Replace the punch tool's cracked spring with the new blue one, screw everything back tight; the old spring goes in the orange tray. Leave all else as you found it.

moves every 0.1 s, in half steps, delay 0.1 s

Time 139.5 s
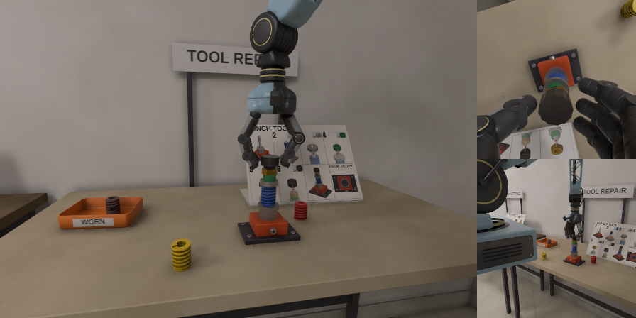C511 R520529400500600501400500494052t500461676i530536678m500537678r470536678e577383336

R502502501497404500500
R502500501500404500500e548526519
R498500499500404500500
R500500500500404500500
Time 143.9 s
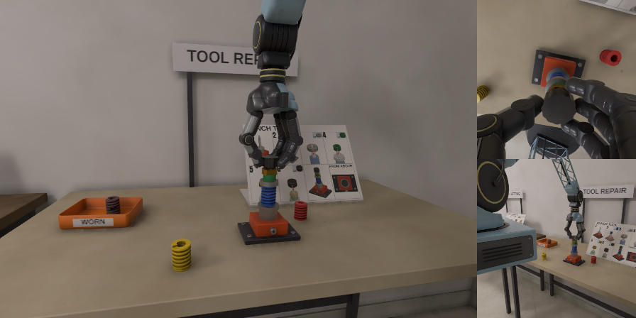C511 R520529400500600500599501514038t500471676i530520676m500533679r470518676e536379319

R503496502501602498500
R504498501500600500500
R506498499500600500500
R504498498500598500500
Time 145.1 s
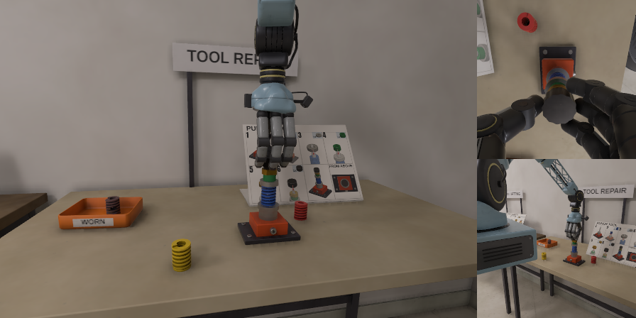C511 R520529401500600500513500401038t500472676i530520676m500533679r470518676e517387311

R501500496500496500500t500501500m500499500
R502502494500492500500t500499500i500501500m500501500r500501500
R502502494500488500500
R501502496500470500500t500500499i500502500m500501500r500502500
R500502497498436499500t500500499i500502500m500502500r500502500
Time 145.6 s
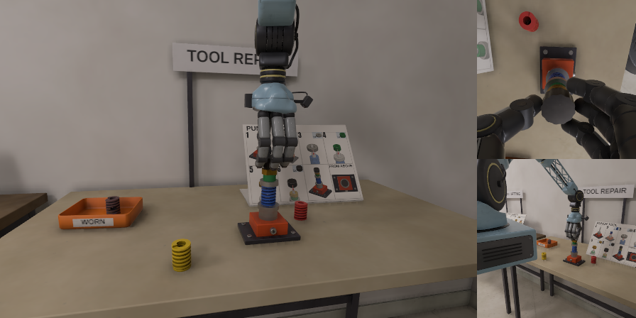C511 R520530400500600500520500402042t500469677i530521676m500534679r470519676e518386311

R501502498498410499500t500497499i500505500m500505500r500505500
R501500498500402500500t500493499i500511501m500507499r500513501
R501500498500402500500t500491500i500512502r500515502
R500498500499402502500t500494500i500510501m500503499
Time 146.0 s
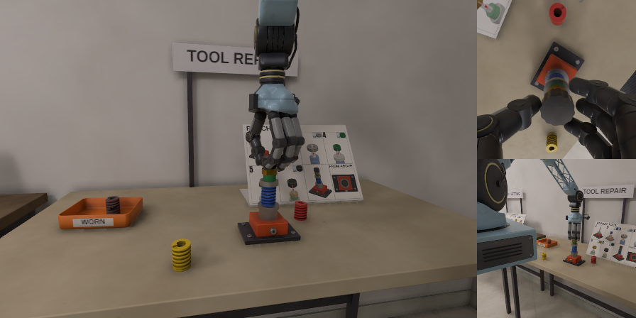C511 R520530400500600500575500434052t500465676i530528677m500539678r470527677e527383315

R500500500499400502500t500498500i500506501m500499500
R502500501500398500500m500498500r500503500
R500498500500398500500m500497500
R498498499499400502500m500497500
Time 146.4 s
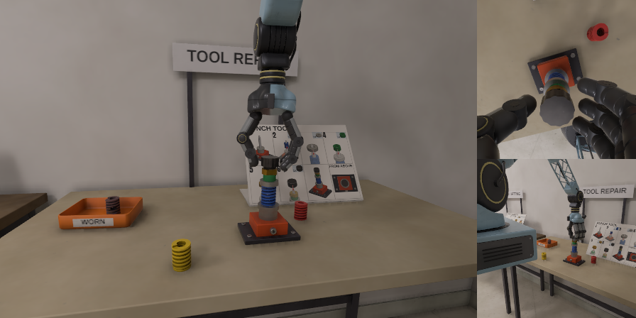C511 R520530400501600500600499503056t500461676i530536678m500540678r470536678e536380319

R501498498499400502500m500497500
R503500500500398500500
R500498500500396500500
R500498500499394502500
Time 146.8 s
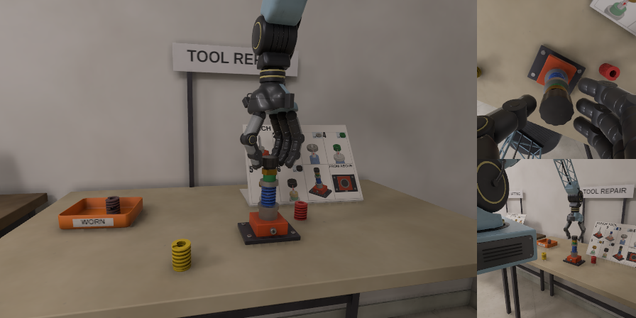C511 R520530400501600500570499571053t500461676i530536678m500537678r470536678e546378323

R502498501499394502500
R503500500499396502500
R500500500500396500500
R498500499500398500500
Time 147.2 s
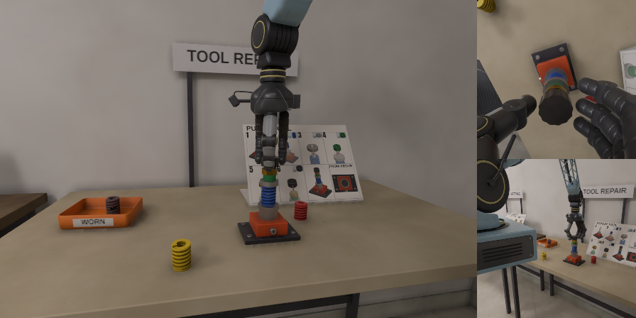C511 R520530400500600500499500600053t500461676i530536678m500537678r470536678e557378328

R500500500500398500500e556508523
R501500498499400502500
R502500501499400502500
R500500500500398500500
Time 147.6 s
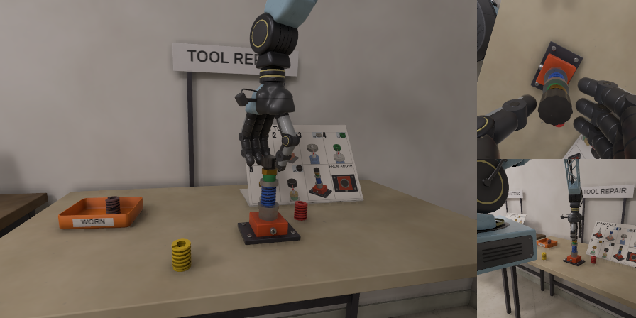C511 R520530400500600500430500571053t500461676i530536678m500537678r470536678e568380332

R498500499500400500500
R501500498500402500500
R502500501500402500500
R500500500500404500500
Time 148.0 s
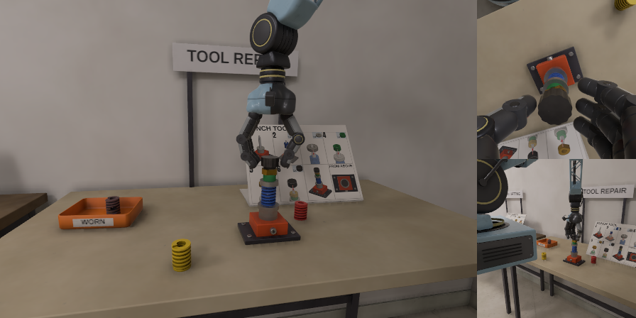C511 R520530400500600501400500504053t500461676i530536678m500537678r470536678e577383336

R500500500500404500500
R500500500500404500500
R500500500498406499500
R500500500500408500500
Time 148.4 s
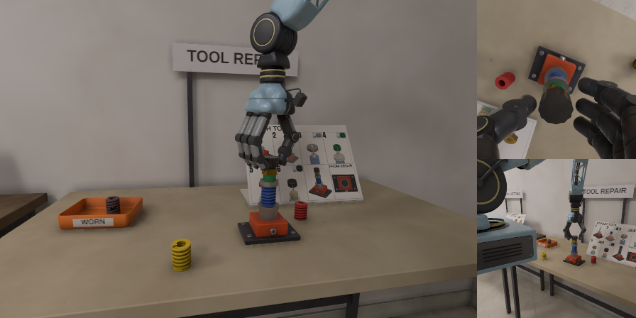C511 R520530400500600500422500437053t500461676i530536678m500537678r470536678e586387339

R500502500500408500500
R500500500500408500500
R500500500500408500500e560546524
R498502499499406502500e587578534
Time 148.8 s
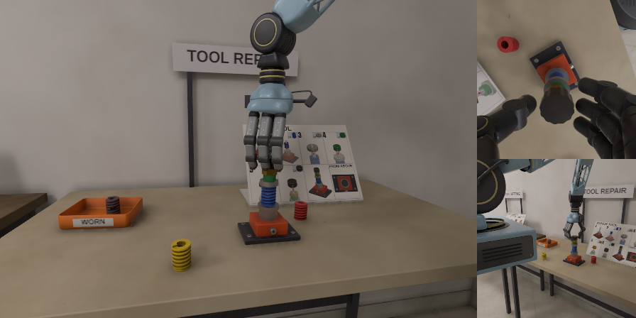C511 R520530400500600500480500402053t500461676i530536678m500537678r470536678e595394343

R504502501499408502500e588588533
R503500502500412500500e561570522
R500500500500420500500t500501500i500498500m500498500r500499500
R497500498500452500500t500505500i500495500m500495500r500495500
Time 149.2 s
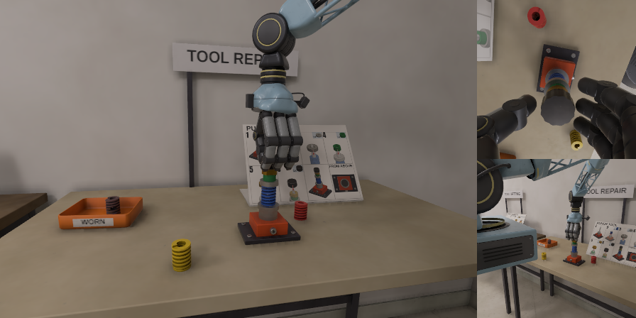C511 R520530400500600500546500411053t500461676i530536678m500537678r470536678e609408348

Rt500508500i500492500m500492500r500492500
R500500497500506500500t500511500i500490500m500490500r500489500
R501500498500520500500t500512500i500489500m500501500r500488500
R500500500500548500500t500504500i500488500r500488500
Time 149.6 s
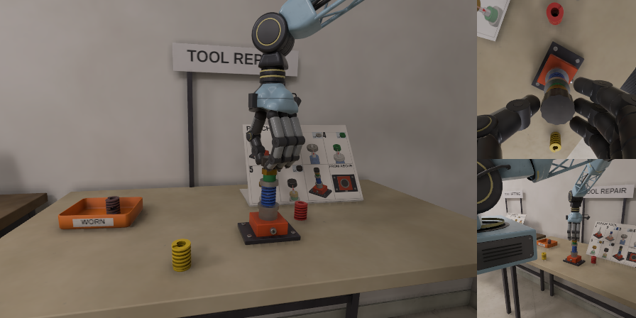C511 R520530400500600500555500417041t500468676i530527678m500532679r470527678e609408348

R500502500500572500500t500504499i500499500m500495499r500500499
R500502497500586500500t500514495i500497498m500487497r500498498e457450484
R501500496500592500500t500524490i500494496m500481495r500494496e424420471
R500496497500594500500t500527488i500491495m500482495r500490496e414418467
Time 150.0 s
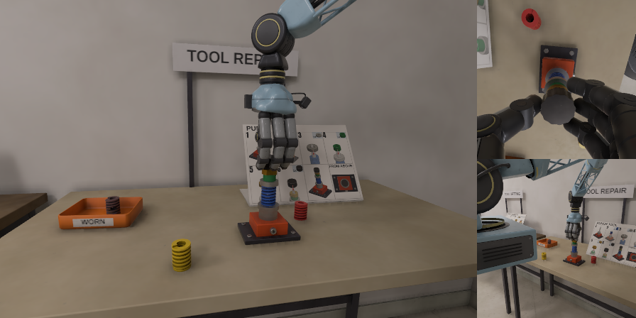C511 R520530400500600500505500400038t500470676i530521677m500531678r470521677e599397345

R500496497500594500500t500528489i500491497m500481495r500491497
R501496496500594500500i500495499m500480495r500495499
R499494494500596500500
R498496493500598500500m500478494
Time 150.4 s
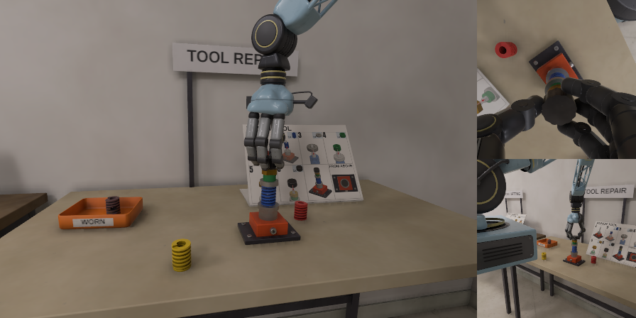C511 R520530401500600500440500420036t500473675i530514674m500532678r470512673e588389340

R496496495501598498500
R495494494501598498500
R494494495501600498500
R492496497500600500500
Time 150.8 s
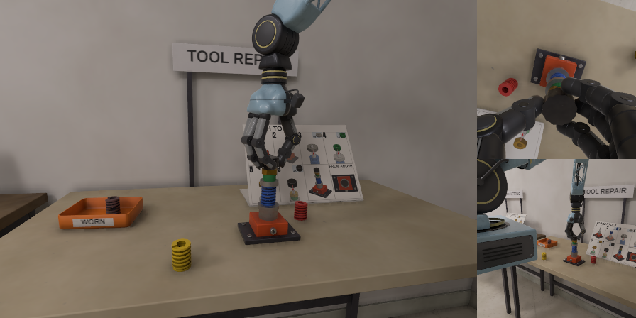C511 R521530400500600500402500480036t500473675i530514675m500532678r470511673e579384337

R491496498500598500500
R490494500501600498500
R490494500501602498500
R490494503500602500500
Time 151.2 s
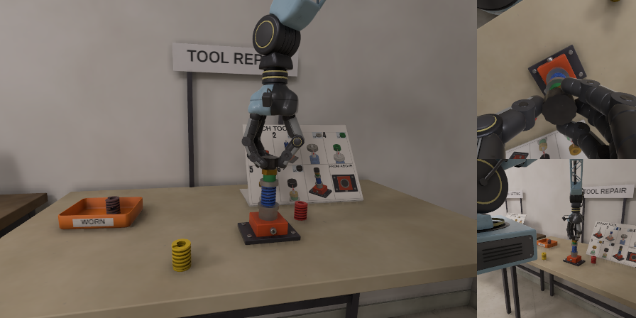C511 R521530400500600500414500552036t500473675i530514674m500532678r470511673e569380333

R492494504500602500500
R492494504501602498500
R492494504501604498500
R492494507501604498500
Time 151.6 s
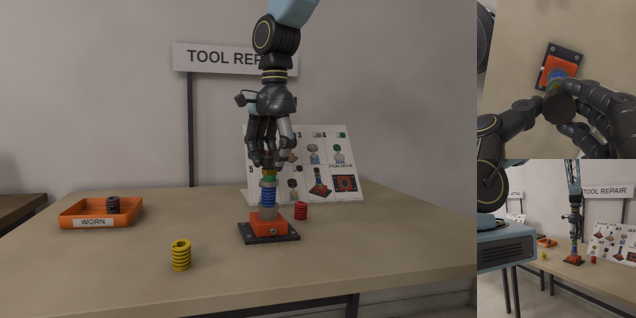C511 R521530399500600500473500596036t500473675i530514674m500532678r470511673e559378328

R495494506500606500500
R495494506502608501500
R497494508501608498500
R499494507501608498500
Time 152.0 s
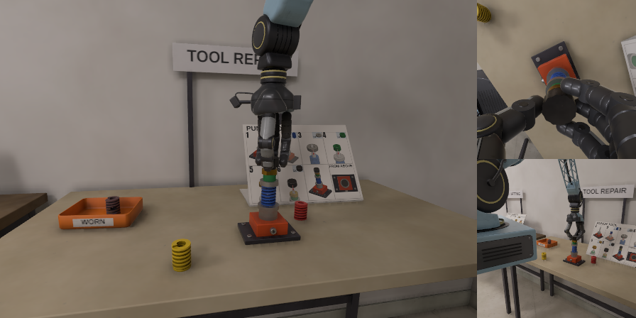C511 R520530399500600500549500587036t500473675i530514674m500532678r470511673e548378324

R499494507500606500500
R502494507502604501500
R504494505500604500500
R505494504500604500500e461508482
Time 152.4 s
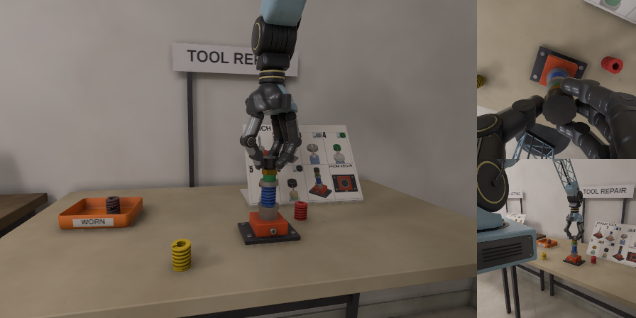C511 R519530399500600500596500528036t500473675i530514675m500533679r470511673e537379320

R505494504500604500500
R506494502501602498500
R507496501501602498500
R507496501502602501500
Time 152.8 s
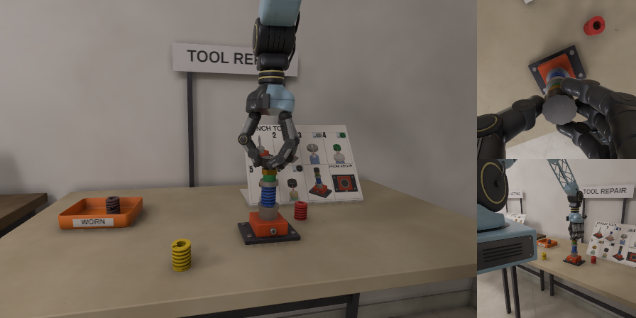C511 R519530400500600499589499454036t500473675i530514675m500533679r470511673e528382316

R508496499502600501500
R507496498500600500500
R505496496500598500500
R504494495500570500500
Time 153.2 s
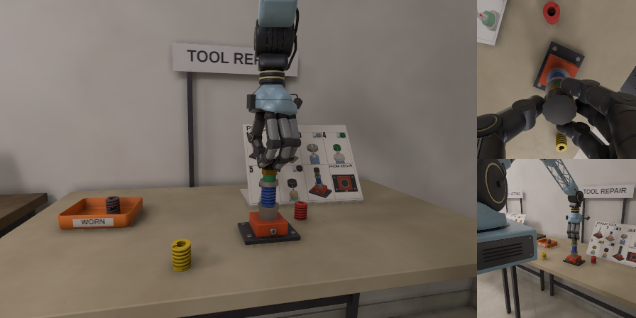C511 R520530401500600500535500406036t500473675i530513675m500533679r470511673e519386312

R504494495500532500500
hold
hold
R502496494501500498500t500517494i500498499m500484496
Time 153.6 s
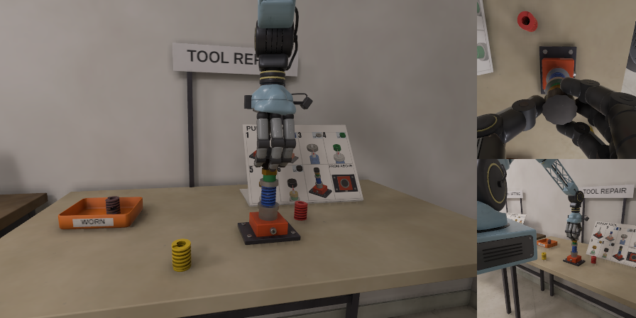C511 R520530401500600500514500401036t500473675i530513675m500533679r470511673e518387311

R502496494501498498500t500504499i500499500m500496499e491500493
R502496494500492500500t500499500i500501500m500501500e494500495
R504496495500482500500r500501500
R502496497500452500500t500501499i500502500m500501500r500502500
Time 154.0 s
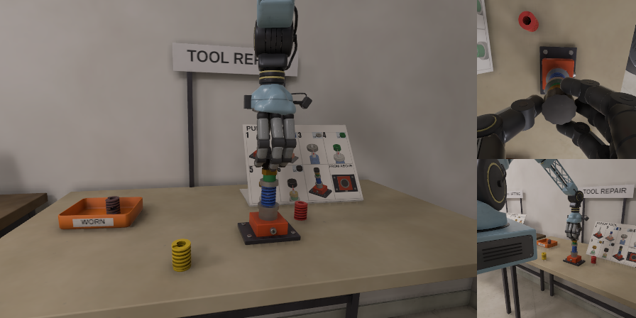C511 R520530400500600500519500402040t500470676i530514675m500533679r470511673e517387311

R501496498500420500500t500501499i500502500m500502500
R501498498500404500500t500499499i500504500m500504500r500504500
R501500498500402500500t500494500i500513502m500506500r500515503
R501500498499400502500t500490500i500518503m500507500r500524504
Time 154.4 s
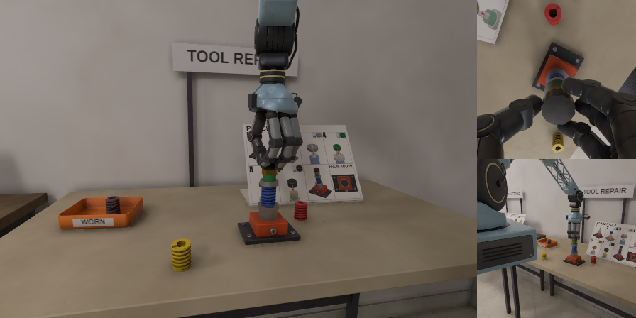C511 R520530400500600500569500428045t500468675i530517675m500536679r470514674e525383314

R500498500499400502500t500490500i500516503m500504500r500519504
R500498500500400500500t500495500i500510501m500501499
R498498499500398500500t500499500m500499499
R498498499500398500500t500502500i500503500m500498499
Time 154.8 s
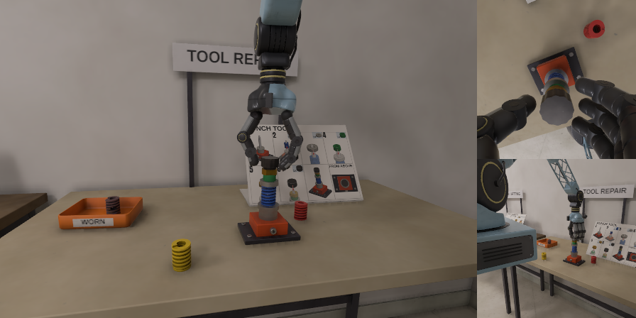C511 R520530400501600500600499495058t500460676i530534678m500540678r470535678e535380318

R501498498499400502500m500497500r500501500
R501498498499400502500m500497500
R502500501499398502500
R500500500500398500500m500499500
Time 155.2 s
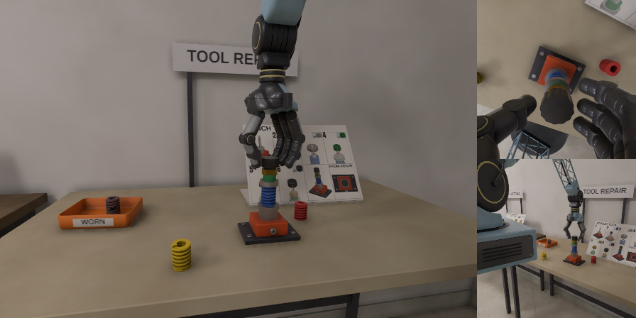C511 R520530400500600500576500565053t500461676i530536678m500538678r470536678e545378323

R501498498500426500500t500503500i500497500m500497500r500496500
R501498498499468502500t500507500i500493500m500494500r500493500
R500500500499498502500t500510500i500490500m500491500r500490500
R499500502500514500500t500512500i500489500m500489500r500489500
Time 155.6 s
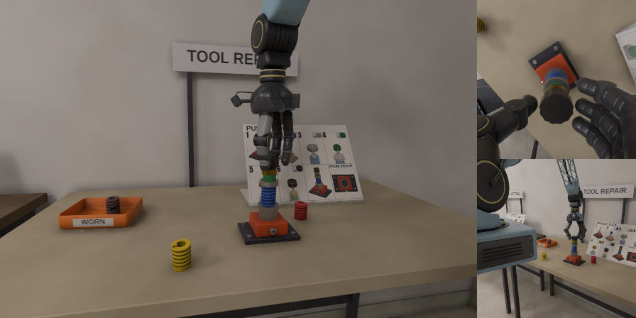C511 R520530400500600500541500591046t500465676i530532678m500533678r470532678e549378324

R498500499500542500500t500508500i500489500m500488500r500488500
R500500500500578500500t500501500i500493501m500499500r500494500
R500502500500598500500t500511496i500498499m500493497r500498498
R501502498500604500500t500522492i500495497m500486495r500495497
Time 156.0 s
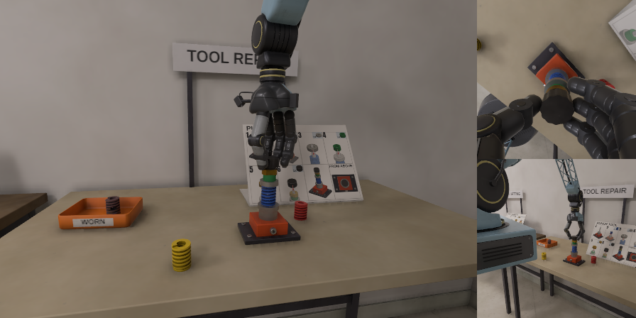C511 R520530400500600499574500568040t500468677i530521678m500531679r470520678e543378322

R500500500501604498500t500529488i500492495m500482494r500491495
R502498501501602498500t500526489r500492497
R503498502500602500500t500526489i500494498m500477493r500493498
R506498502500604500500t500525490m500474493
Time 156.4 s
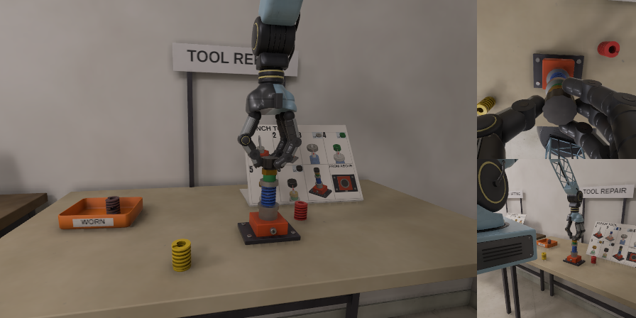C511 R519530400500600500600500499037t500474675i530514674m500534679r470513674e532381317

R506498499500606500500r500498500
R507498501501604498500i500500501r500499500
R508498496500602500500t500525490m500471492r500498500
R506500495500602500500
